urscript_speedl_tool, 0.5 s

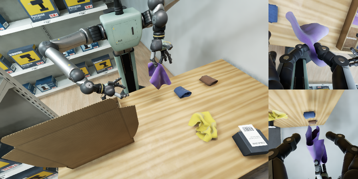R -132 581 508, 77 57 29, -36 0 93, 50, tips 0 -35 145, 23 103 129, 0 33 146, -23 103 129. L 85 453 592, -6 97 -24, -86 -17 -48, 0, tips 0 8 146, 23 -84 142, 0 -9 148, -23 -84 141. Base. Camera 805, -9 74 66, 99 12 0

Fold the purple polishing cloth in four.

speedl(in_tool([-0.001, -0.001, 0.001, 0.00, 0.00, 0.00]), a=5) # right
rq_move(152) # right
set_thumb([0.000, 0.000, 0.000]) # right
set_index([0.000, 0.000, 0.000]) # right
set_middle([0.000, 0.000, 0.000]) # right
set_ring([0.000, 0.000, 0.000]) # right
speedl(in_tool([0.000, -0.001, 0.000, 0.00, 0.00, 0.00]), a=5) # left
rq_move(254) # left
set_thumb([0.000, 0.000, 0.000]) # left
set_index([0.000, 0.000, 0.000]) # left
set_middle([0.000, 0.000, 0.000]) # left
set_ring([0.000, 0.000, 0.000]) # left
set_base([0.000, 0.000, 0.000])
